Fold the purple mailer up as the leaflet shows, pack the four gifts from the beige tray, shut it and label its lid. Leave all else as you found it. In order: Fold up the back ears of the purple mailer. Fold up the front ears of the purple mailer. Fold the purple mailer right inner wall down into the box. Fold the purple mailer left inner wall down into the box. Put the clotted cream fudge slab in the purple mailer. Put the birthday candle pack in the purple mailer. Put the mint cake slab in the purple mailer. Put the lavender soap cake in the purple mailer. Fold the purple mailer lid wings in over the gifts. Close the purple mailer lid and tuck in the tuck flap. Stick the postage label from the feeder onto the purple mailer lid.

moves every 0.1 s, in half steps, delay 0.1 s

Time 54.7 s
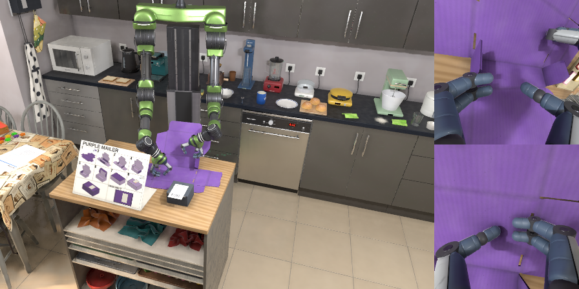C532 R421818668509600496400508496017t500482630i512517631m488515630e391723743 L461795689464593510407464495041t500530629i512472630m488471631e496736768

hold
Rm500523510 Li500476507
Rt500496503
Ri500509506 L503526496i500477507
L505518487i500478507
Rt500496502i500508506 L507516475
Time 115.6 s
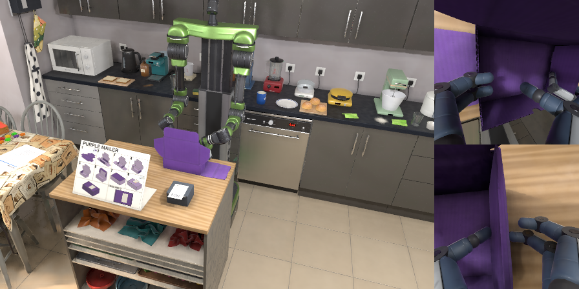C532 R427814707484582445404500529029t500470628i512525629m488509629e436765828 L474802692461592499412463530040t500529630i512472631m488472631e535764770

Ri500497499
Rt500510496 L497512504t500497500i500499502m500501501
Rt500512495i500497499m500490495 L476484505502496511500t500495500i500504500m500505500
Rt500513495i500497499m500489495 L447446508498488518500t500495500i500505500
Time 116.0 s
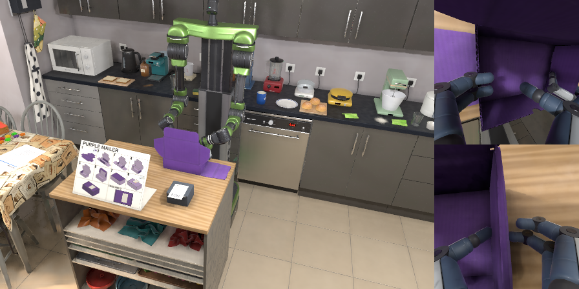C532 R427814707483582445404500528027t500471628i512522628m488508630e436765827 L474802692461592499412463530038t500528630i512473631m488473631e535764770

L412424511496478528500t500495500i500505500m500505500
Ri500498500m500488496 L385422515493470535500t500495500i500506500m500505500
R500502502t500511496i500498500m500487495 L368440518492464541500t500495500i500505500m500505500
L362456515491460545500t500495500i500505500m500505500
